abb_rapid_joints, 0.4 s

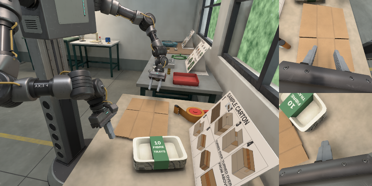R joints 24 34 -37 98 -73 -60 -68, 489 -273 134, 34 -1 -94, -2 -100 0, 0. L joints 69 39 -126 73 -8 32 -135, 506 236 131, -1 -71 -71, -100 1 0, 49. Torso joints 930. Base. Camera 783 -704 589, -34 83 -45, 92 38 2
T_ROB_R: MoveAbsJ [23.8,33.5,-36.7,98.3,-72.8,-59.9,-68.5], vmax, fine, tool0;
T_ROB_R: g_MoveTo 0.0;
T_ROB_L: MoveAbsJ [69.3,39.4,-126.2,73.3,-8.4,31.7,-134.8], vmax, fine, tool0;
T_ROB_L: g_MoveTo 49.2;
Set_torso [930.1];
Set_base [0.0,0.0,0.0];

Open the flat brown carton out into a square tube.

T_ROB_R: MoveAbsJ [23.7,33.7,-36.8,98.3,-72.4,-59.8,-68.9], vmax, fine, tool0;
T_ROB_L: MoveAbsJ [69.3,39.2,-126.2,73.3,-8.4,31.6,-134.7], vmax, fine, tool0;
Set_base [0.0,0.0,8.9];
